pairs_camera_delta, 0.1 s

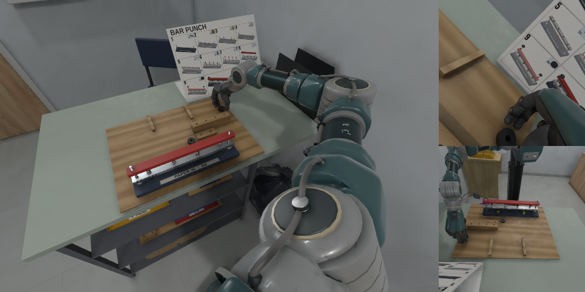R 8 -168 828, 0 65 76, -62 -59 51, 40, tips 15 19 124, 24 73 126, 6 75 125, -10 40 66, -21 39 59. Base. Camera 1348, 0 -65 -76

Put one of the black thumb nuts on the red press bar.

position x=+0 y=+2 z=+1 rotation rx=+0.0 ry=+0.0 rz=+0.1 grip=-8 thumb thumb_x=+0 thumb_y=+4 thumb_z=+0 index index_x=+0 index_y=-6 index_z=+0 middle middle_x=+0 middle_y=-4 middle_z=+0 ring ring_x=+0 ring_y=+0 ring_z=+0 little little_x=+0 little_y=+0 little_z=+0 | base forward=+0 left=+0 turn_left=+0.0
